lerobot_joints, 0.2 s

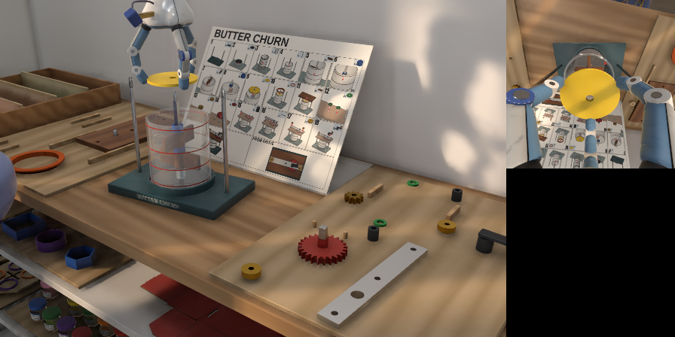R joints 35 18 10 99 -3 64 -94, 454 -199 232, 0 0 -100, 34 94 0, 86, tips 0 -52 147, 43 25 146, -44 25 147. Torso joints 584. Base. Camera -220 -955 475, 70 59 -39, 64 -77 -1
{"j1.pos": 34.5, "j2.pos": 17.6, "j3.pos": 9.6, "j4.pos": 99.0, "j5.pos": -3.3, "j6.pos": 63.6, "j7.pos": -94.0, "grip.pos": 60, "thumb_x.pos": 0.0, "thumb_y.pos": -51.6, "thumb_z.pos": 146.7, "index_x.pos": 43.1, "index_y.pos": 24.8, "index_z.pos": 146.3, "middle_x.pos": -44.3, "middle_y.pos": 25.5, "middle_z.pos": 146.5, "t1.pos": 584.0, "forward.pos": 0.0, "left.pos": 0.0, "turn_left.pos": 0.0}

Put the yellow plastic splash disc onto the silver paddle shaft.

{"j1.pos": 34.4, "j2.pos": 17.8, "j3.pos": 9.6, "j4.pos": 99.4, "j5.pos": -3.4, "j6.pos": 63.0, "j7.pos": -93.7, "grip.pos": 50, "thumb_x.pos": 0.0, "thumb_y.pos": -44.6, "thumb_z.pos": 146.4, "index_x.pos": 34.6, "index_y.pos": 20.3, "index_z.pos": 145.8, "middle_x.pos": -34.7, "middle_y.pos": 20.5, "middle_z.pos": 145.6, "t1.pos": 584.1, "forward.pos": 0.0, "left.pos": 0.2, "turn_left.pos": 0.0}
